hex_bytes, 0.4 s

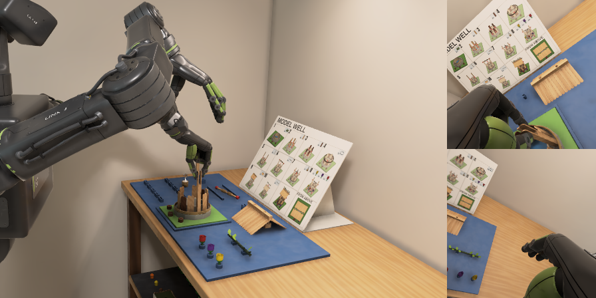R -60 209 1034, 0 100 0, 99 0 15, 96, tips 15 -12 123, 21 106 124, 4 106 125, -13 107 122, -28 104 102. L -53 440 1331, 3 100 1, -89 3 -46, 0, tips 16 -36 124, 16 -56 125, 7 -45 63, -10 -43 56, -22 -42 51. Base. Camera 601, 1 26 96, 100 -4 0

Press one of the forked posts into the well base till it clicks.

8008008008008008000008008008008008008008008008008008008008008008007FE806840800800800FFF800800800800800800800800800800800800800800800800800800
